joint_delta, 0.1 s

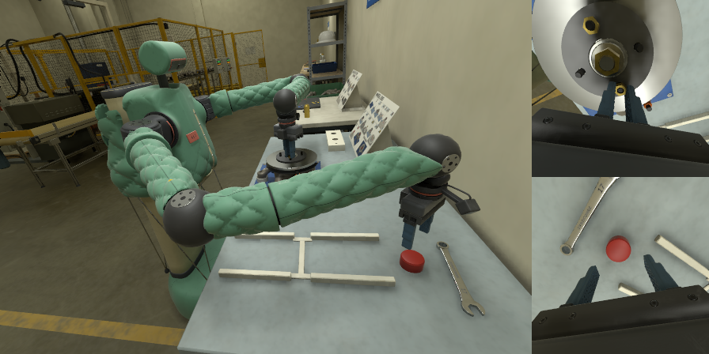R joints 81 48 -74 72 -99 97 -115, 939 -466 103, 0 0 -100, -67 -74 0, 72. L joints 96 23 -89 118 96 -91 152, 589 -81 165, 1 0 -100, 84 -54 1, 16. Torso joints 563. Base. Camera 729 -973 535, -24 86 -45, 97 21 -12

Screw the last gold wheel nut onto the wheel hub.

L499500498501499500501484 B500500500
